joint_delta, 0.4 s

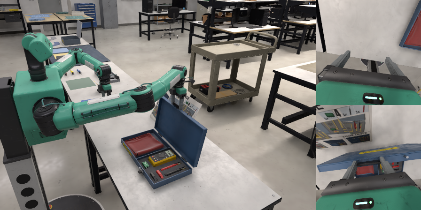R joints 101 18 -98 57 -79 92 -147, 758 -141 289, 0 0 -100, 9 -100 0, 70. L joints 99 57 -97 132 -85 88 79, 421 224 223, -1 0 -100, 8 -100 0, 110. Torso joints 691. Base. Camera 113 -1226 942, 38 80 -46, 91 -42 2

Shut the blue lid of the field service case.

R505520499548497498527497 B500500500
